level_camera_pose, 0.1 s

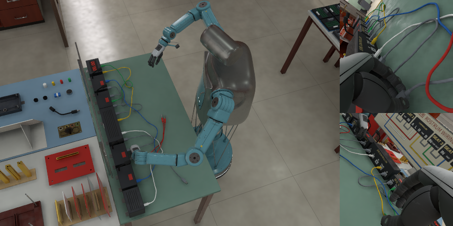R -29 1612 1422, -19 96 -22, -63 -29 -72, 27, tips 16 26 124, 21 68 125, 4 68 125. L -131 1756 816, -14 99 -5, 34 0 -94, 11, tips 15 -34 124, 22 -59 125, 4 -61 126. Base. Camera 1795, 4 84 54, 100 -4 0
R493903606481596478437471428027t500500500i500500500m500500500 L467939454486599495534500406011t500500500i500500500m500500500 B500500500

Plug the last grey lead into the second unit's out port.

Ri501500500 L467939454487599495534500406000t502481494i499511496m500507497
